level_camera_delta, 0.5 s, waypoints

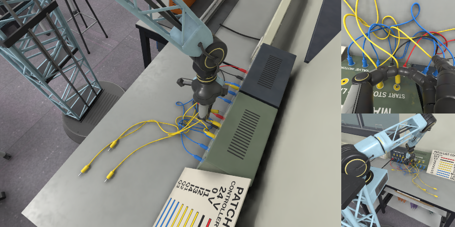R 160 597 331, 22 97 -10, 40 0 92, 0, tips 0 -11 160, 30 95 176, 0 8 162, -30 94 176. Camera 712, 2 89 46, 100 -3 0

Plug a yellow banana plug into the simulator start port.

R507507495500499500500t500510493i500500500m500483489r500500500
